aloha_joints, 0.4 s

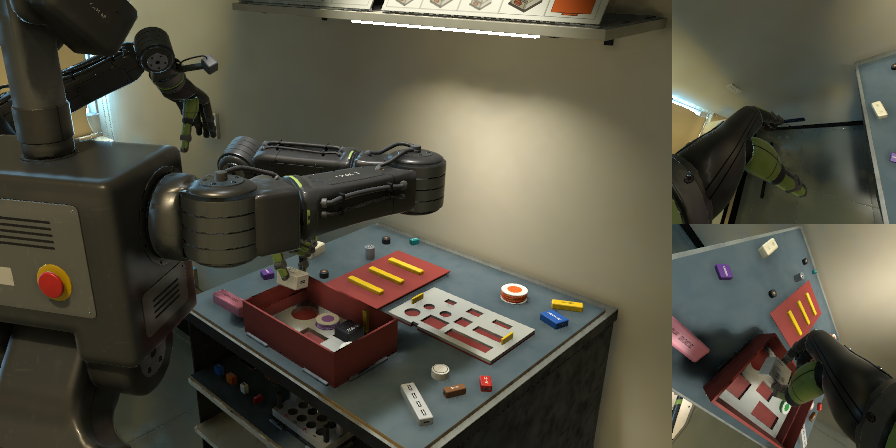R joints 86 41 -89 129 69 -115 99, 354 -191 112, -35 -23 -91, 89 -39 -25, 18, tips 15 24 124, 15 68 126, 7 45 62, -10 42 56, -22 42 51. L joints 94 26 -69 91 61 -95 58, 567 88 281, 0 0 -100, -100 0 0, 96, tips 15 12 123, 21 -106 124, 4 -106 125, -13 -107 122, -28 -104 102. Torso joints 378. Base. Camera -637 -565 640, 89 26 -38, 28 -96 -2
[1.641, 0.455, -1.209, 1.582, 1.059, -1.651, 1.011, 1.00, 0.015, 0.012, 0.123, 0.021, -0.106, 0.124, 0.004, -0.106, 0.125, -0.013, -0.107, 0.122, -0.028, -0.104, 0.102, 1.497, 0.711, -1.548, 2.249, 1.211, -2.004, 1.724, 0.18, 0.015, 0.024, 0.124, 0.015, 0.068, 0.126, 0.007, 0.045, 0.062, -0.010, 0.042, 0.056, -0.022, 0.042, 0.051, 0.378, 0.000, 0.000, 0.000]

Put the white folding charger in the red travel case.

[1.640, 0.456, -1.209, 1.583, 1.058, -1.651, 1.012, 1.00, 0.015, 0.012, 0.123, 0.021, -0.106, 0.124, 0.004, -0.106, 0.125, -0.013, -0.107, 0.122, -0.028, -0.104, 0.102, 1.589, 0.605, -1.813, 2.270, 1.299, -1.856, 2.038, 0.03, 0.016, 0.037, 0.121, 0.017, 0.054, 0.121, 0.007, 0.044, 0.063, -0.011, 0.042, 0.057, -0.022, 0.042, 0.051, 0.379, 0.000, 0.000, 0.000]
